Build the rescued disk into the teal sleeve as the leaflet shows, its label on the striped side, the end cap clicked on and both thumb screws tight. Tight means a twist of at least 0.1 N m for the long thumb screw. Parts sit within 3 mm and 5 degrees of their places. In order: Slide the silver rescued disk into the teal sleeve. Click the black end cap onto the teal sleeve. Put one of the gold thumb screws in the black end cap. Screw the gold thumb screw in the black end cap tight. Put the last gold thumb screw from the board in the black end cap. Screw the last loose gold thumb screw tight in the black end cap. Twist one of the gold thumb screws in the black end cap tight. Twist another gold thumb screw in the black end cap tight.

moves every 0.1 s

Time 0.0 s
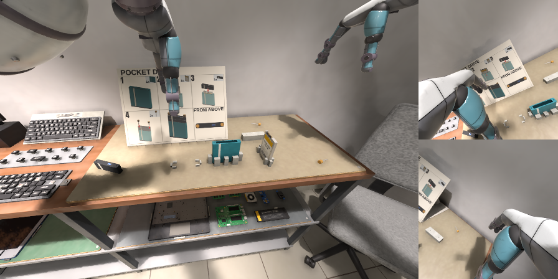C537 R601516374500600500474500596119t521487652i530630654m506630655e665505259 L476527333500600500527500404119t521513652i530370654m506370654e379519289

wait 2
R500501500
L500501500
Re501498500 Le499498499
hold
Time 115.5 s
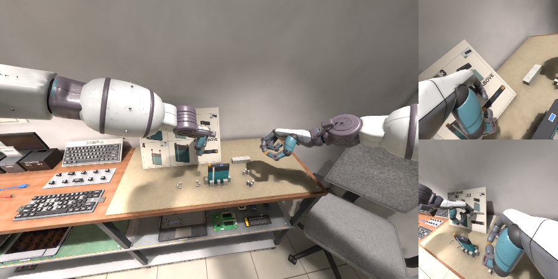C537 R552594355429565471467506594000t524544633i527570635m509555579e665513263 L490612380500600500477500403013t524466633i526418635m509446593e391512301

R441474505486500534500e508583517
R448485505487500531500
R452496503488501528500
R455508503489501526500e488600512
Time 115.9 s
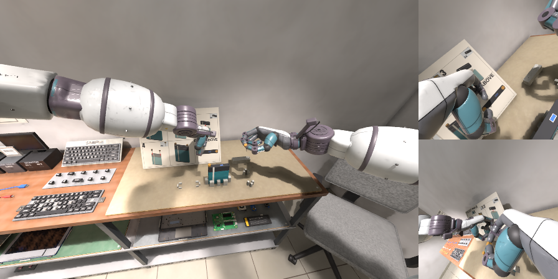C537 R530587356411526463464509593000t524544633i527570635m509555579e666547270 L490612380500600500477500403013t524466633i526418635m509446593e391512301

R458520502490501523500e480599509
R467530502492501518500e477591501
R477534501494501513500e477577494
R489532500t502507497e482555490
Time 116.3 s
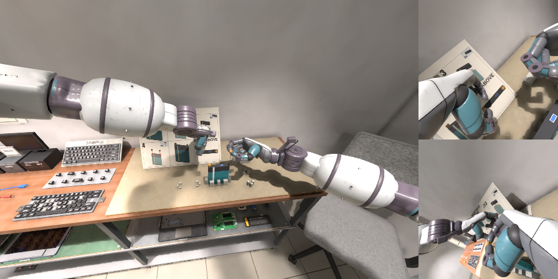C537 R518598356408501462462510592000t524544633i527570635m509555579e658583271 L490612380500600500477500403013t524466633i526418635m509446593e391511301

R496522499499501503500e489533491
R500509500e496513495
R500506499e499505498
Re500500499
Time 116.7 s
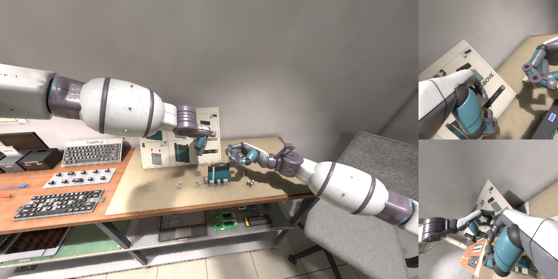C537 R518601356407500462463509592000t525544633i527570635m509555579e655592269 L490612380500600500477500403013t524466633i526418635m509446593e391511301

hold
hold
hold
hold
R500500499499500500500e499503498
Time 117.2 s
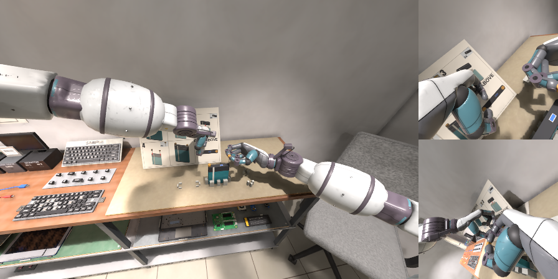C537 R518602356407500463463510592000t525544633i527570635m509555579e655592269 L490612380500600500477500403013t524466633i526418635m509446593e391512301

R499501498498500501500e498507497
R499502498497500501500e497509496
R499502499497500501500e497509496
Re498506497
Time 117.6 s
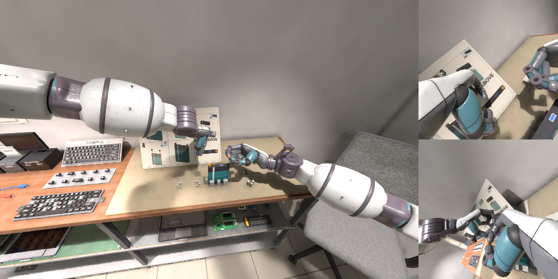C537 R518602356407497463462512592000t525544633i527570635m509555579e654595267 L490612380500600500477500403013t524466633i526418635m509446593e391511301

hold
R500500500
hold
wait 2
R500500500500500501500
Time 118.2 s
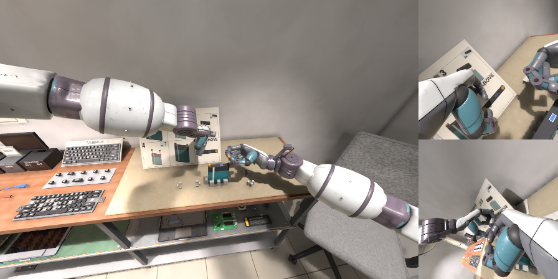C537 R517602356407497463463513592000t525544633i527570635m509555579e654595267 L490612380500600500477500403013t524466633i526418635m509446593e391511301

R500500500500500502500
Re496510496
hold
R500501500
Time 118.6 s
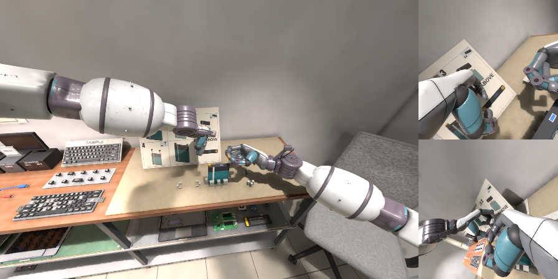C537 R517602355407495463462512592000t525544633i527570635m509555579e653598266 L490612380500600500477500403013t524466633i526418635m509446593e391511301

R500502500e497507497
R500503500e495511495
R500504500e495511495
R500503500e496509496
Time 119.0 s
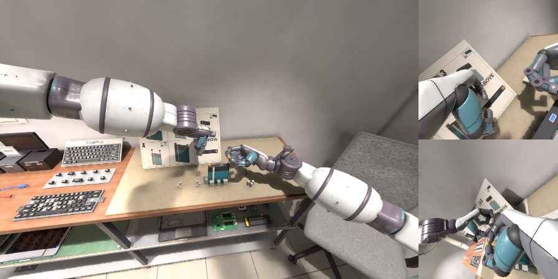C537 R517603355407495463462512592000t525544633i527570635m509555579e651601264 L490612380500600500477500403013t524466633i526418635m509446593e391511301

R499503500e496509496
R499503500
R500504500
R500506500
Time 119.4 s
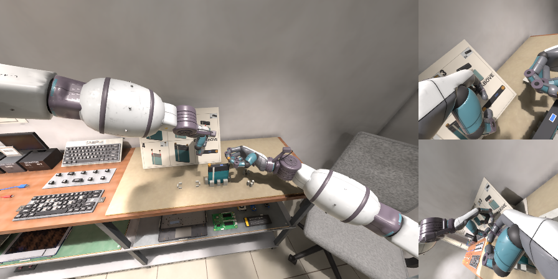C537 R517605355407495463462512592000t525544633i527570635m509555579e650604263 L490612380500600500477500403013t524466633i526418635m509446593e391511301

R500506500
R500506500
R500506500
R500506500
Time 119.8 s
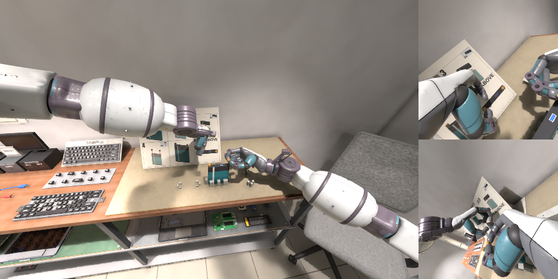C537 R517607356407495463462512592000t525544633i527570635m509555579e649606263 L490612380500600500477500403013t524466633i526418635m509446593e391511301

R500506500
R500506500
R500506500
R500505500
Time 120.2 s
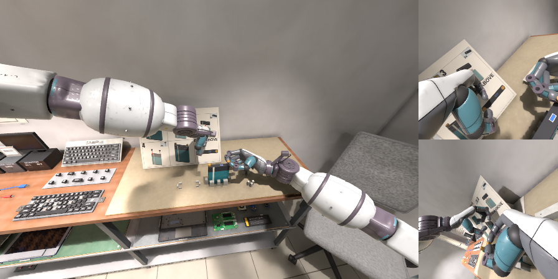C537 R517610356407495463462512592000t525544633i527570635m509555579e648607262 L490612380500600500477500403013t524466633i526418635m509446593e391511301

R500504500
hold
R500501500
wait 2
Rt501504499i501496498 L494499496500503500500
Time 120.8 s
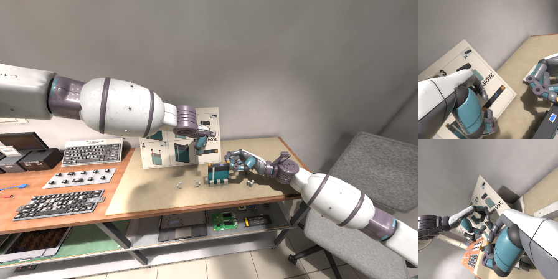C537 R517611356407495463462512592000t525544633i527570635m509555579e648608262 L490612380500600500477500403013t524466633i526418635m509446593e391511301

R500500500501500499500t499500500i500499500 L486498491500507500500
R500500500503499496500t500499500i500501500 L471496483500513500500
R499499500505496490500 L459494475499519500500
R499497501509492482500t501499499i500501499e509480514 L451494470499522500500e456486459
